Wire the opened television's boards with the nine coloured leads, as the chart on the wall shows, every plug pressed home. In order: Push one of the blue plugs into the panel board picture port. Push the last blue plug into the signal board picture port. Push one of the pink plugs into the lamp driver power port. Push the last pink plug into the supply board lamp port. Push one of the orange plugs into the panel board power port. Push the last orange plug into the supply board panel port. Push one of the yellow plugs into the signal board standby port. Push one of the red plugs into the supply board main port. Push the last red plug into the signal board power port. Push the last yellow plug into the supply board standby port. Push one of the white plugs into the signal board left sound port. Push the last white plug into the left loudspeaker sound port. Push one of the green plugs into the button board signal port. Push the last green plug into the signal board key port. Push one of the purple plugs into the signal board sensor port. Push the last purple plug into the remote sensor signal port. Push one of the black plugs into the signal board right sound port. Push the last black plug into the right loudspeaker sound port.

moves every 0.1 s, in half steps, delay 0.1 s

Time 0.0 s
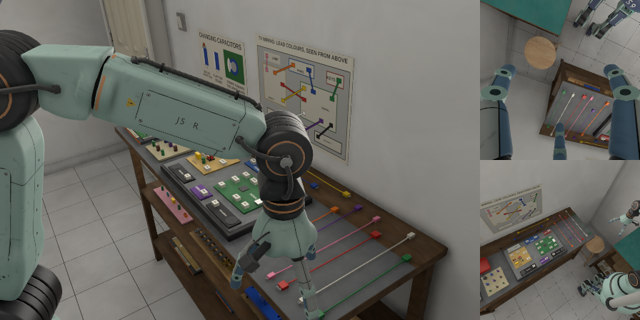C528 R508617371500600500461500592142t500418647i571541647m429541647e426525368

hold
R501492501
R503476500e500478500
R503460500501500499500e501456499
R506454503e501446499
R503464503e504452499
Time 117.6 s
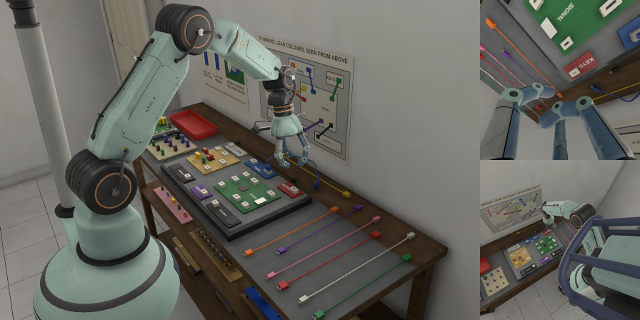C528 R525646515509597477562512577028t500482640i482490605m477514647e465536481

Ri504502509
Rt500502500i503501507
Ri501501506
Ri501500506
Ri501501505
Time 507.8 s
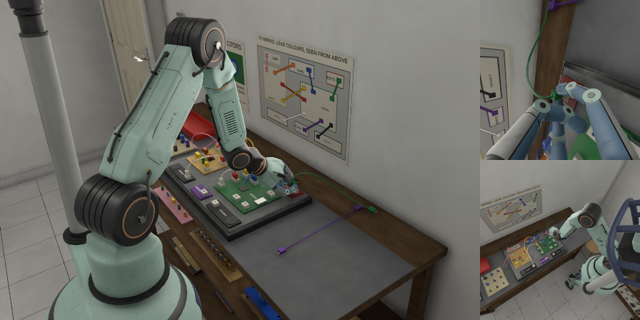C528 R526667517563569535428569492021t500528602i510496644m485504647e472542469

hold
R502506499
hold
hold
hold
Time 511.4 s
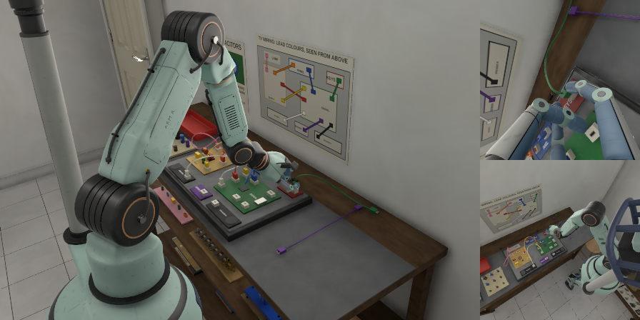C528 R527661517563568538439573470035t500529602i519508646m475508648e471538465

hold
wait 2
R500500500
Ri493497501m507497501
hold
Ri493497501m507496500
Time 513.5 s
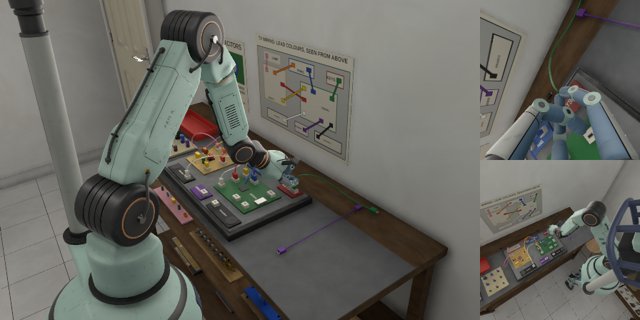C528 R527661518562568538442573464013t500528600i507504646m493503646e471538465

R498506501
Rt500500498i496502499m502503500
Rt500499497i495503499m502505501
Ri493504499m502507501
Ri492506499m503508502
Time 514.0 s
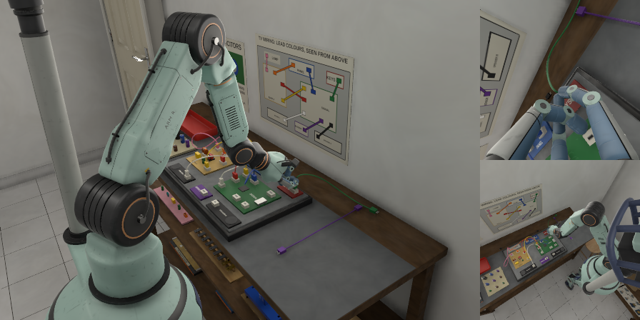C528 R527662518562568538442573464012t500528600i507502645m494501645e471539466

R498508501i491506498m503510501
R496514501t500500501i491507498m504510501
R497518500
R500520500t500501502i502502500m502501498
Rt500501502i503502500m503501497
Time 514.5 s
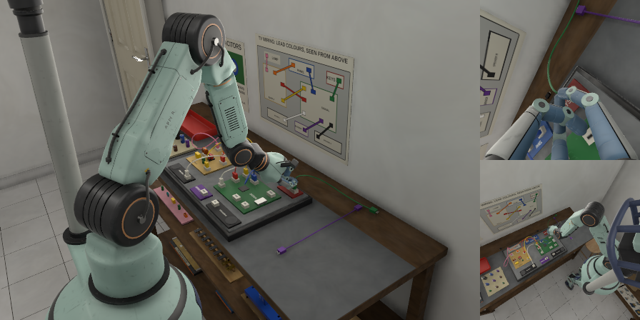C528 R527662518563568539443574464010t500528600i504502645m494503646e471539467

R501514502i503504501m504502498
Rt500499499i503510503m504507500
Rt500499497i501514504m504511502
Rt500499498i499514504m502513503
R500512500
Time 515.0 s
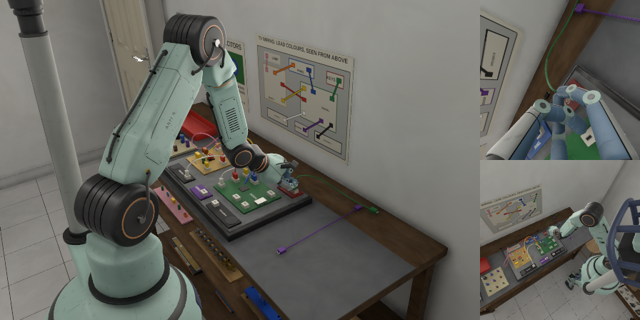C528 R527663518563568539443574464010t500528600i507500644m496500643e472540467

R502518499
R500522500t500500501i498503501m499502502
R500524500i497505501m498504502
R503522500t500501502i495509502m497508504
R505518504t500501502i496511503m497516505
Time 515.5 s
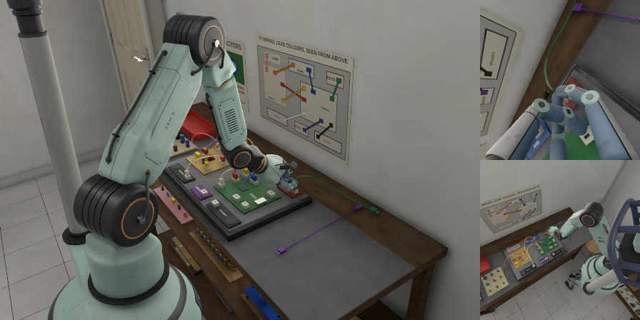C528 R526664518563568539443574464011t500528600i507497644m495497643e472540468

Ri498512504m495517506
Rt500500498i500514504m494518506
hold
hold
R506502505
R508486504
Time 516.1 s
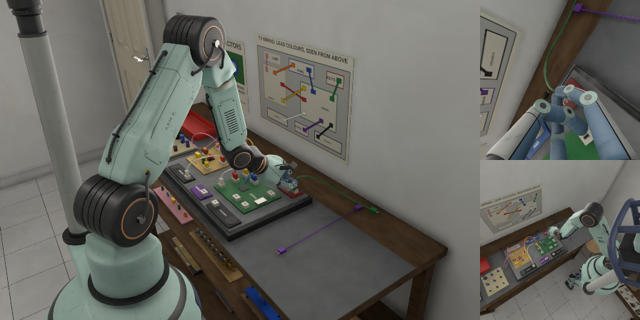C528 R526664518563567539443574465011t500528600i506497644m495498644e472540468

R505490504t500500501i500503500m501504501
R501498502m504499499
Rt500500502m506494497
Rt500500502m504496498
Ri507504500m493503500
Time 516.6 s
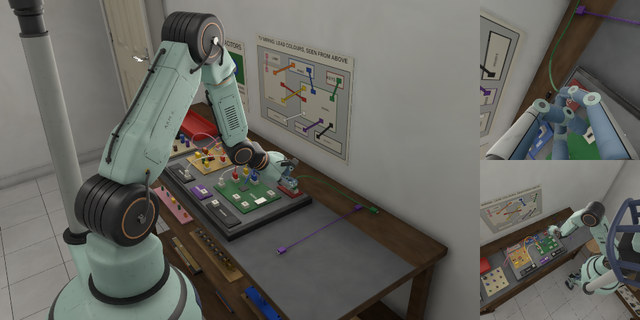C528 R527662518562568538442573464013t500528601i507504646m494505646e471539466

Rt500500498m493503500
Rt500499497i507504500m493503500
R500502500i507504501m492504501
Rm493504501
hold
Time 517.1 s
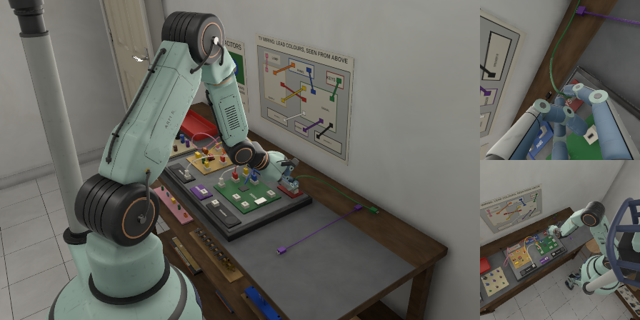C528 R527662518562568538442573464023t500528599i514508646m487507646e471539466

Rt500500501i502501500
hold
Rt500501502
Rt500501502
Rt500501502
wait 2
R486480491502498499500
R474456482504498499500
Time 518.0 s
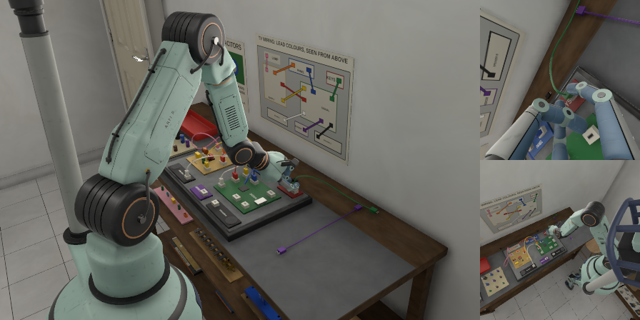C528 R527662518562568538442573464031t500529602i518510647m482510647e471539466

R474440477511510502500
R480438475521524505500
R495448476530538508500
R512462479537548510500
R523474481540552511500
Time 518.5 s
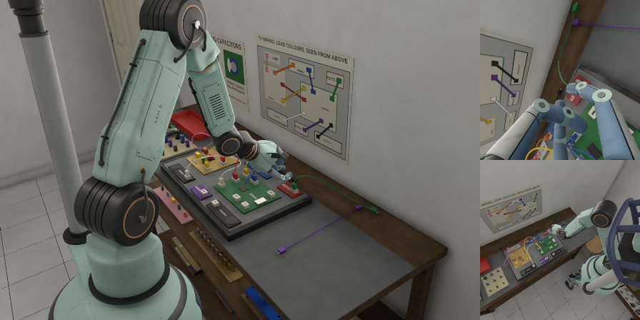C528 R522647512567564538436576486031t500529602i518510647m482510647e463528457

R529482482539554509500
R531488482539556509500
R531490482540556508500
R530494483539554506500
R528494484538552505500
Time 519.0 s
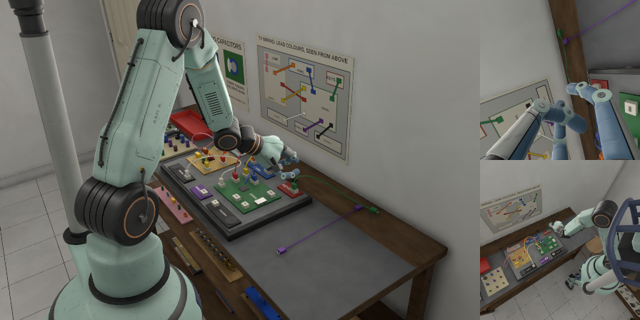C528 R530642507577558524438563547031t500529602i518510647m482510647e463528457

R528496484540554503500
R527498486540552501500
R527500486542554499500
R523500488540552498500
R523500488540552498500
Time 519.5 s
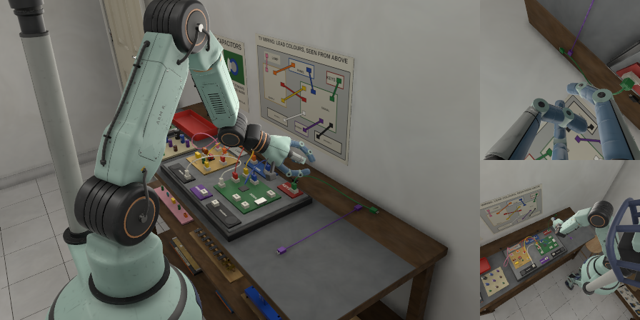C528 R538641502584555505473534590031t500529602i518510647m482510647e465531461

R523500488541552495500
R525500487540550493500
R525498487540550493500
R525498487541552492500
R525500487540552491500
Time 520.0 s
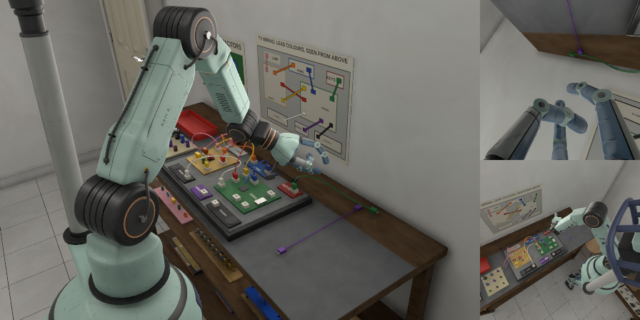C528 R545641498583553484521495598031t500529602i518510647m482510647e468536465

R525502487542552489500
R526500488541550488500
R526500488538550487500
R527500486538552487500
R525502487538552487500
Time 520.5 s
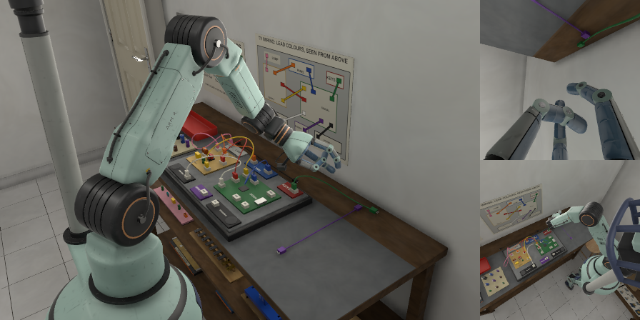C528 R551641494577554467558460571031t500529602i518510647m482510647e473541468

R527502486538554485500
R528502484538554485500
R528504484537552486500
R527506483535552484500
R527508483534554483500
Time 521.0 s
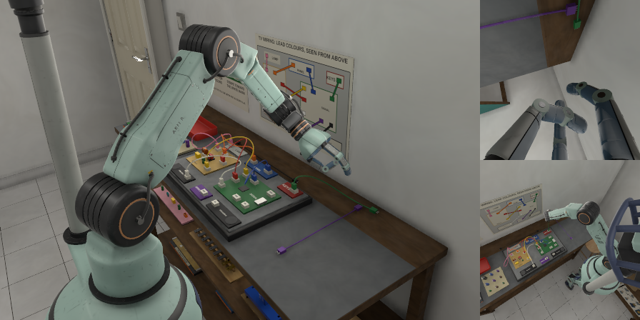C528 R559642489562561451574433509031t500529602i518510647m482510647e479547468

R530510483533556484500
R530514483531554485500
R527520483531556485500
R523528481529556486500
R518546484522546489500
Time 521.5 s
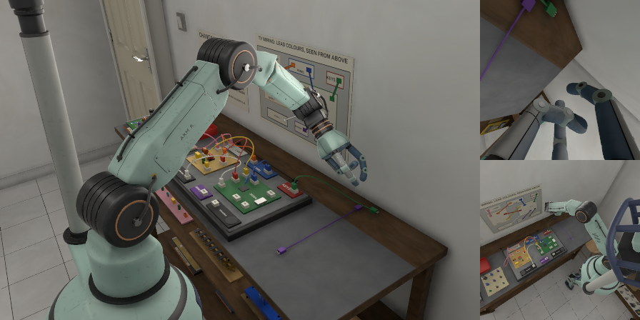C528 R566645484543570443552429452031t500529602i518510647m482510647e488555468

R513560491515536494500
R505560496504518499500
R500554497498506501500
R500530500498500501500
R500510500
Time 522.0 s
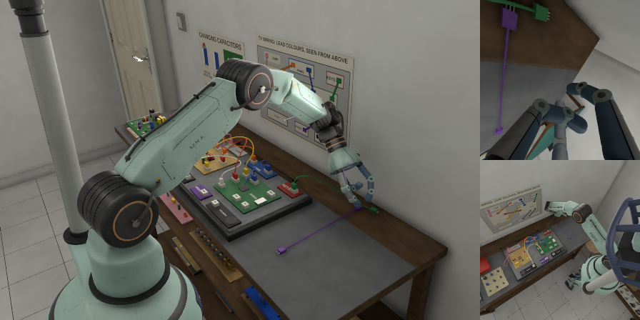C528 R568660482530574440532433433031t500529602i518510647m482510647e495567469

hold
hold
R505502506500486500500
R508504514500472500500
R510506517499460498500
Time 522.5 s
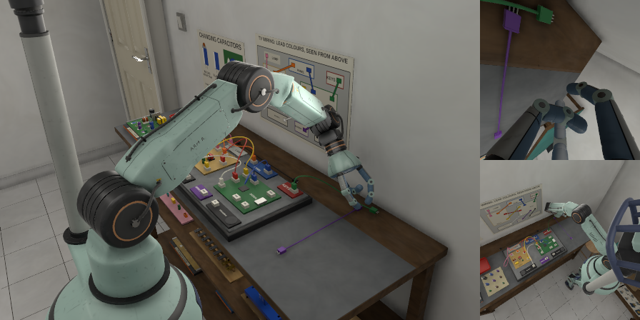C528 R568661482531574441534433434031t500529602i518510647m482510647e495567469

R511510519499450498500
R510512520499442498500
R510512520499438498500
R511512519500436497500
R513514518500438497500
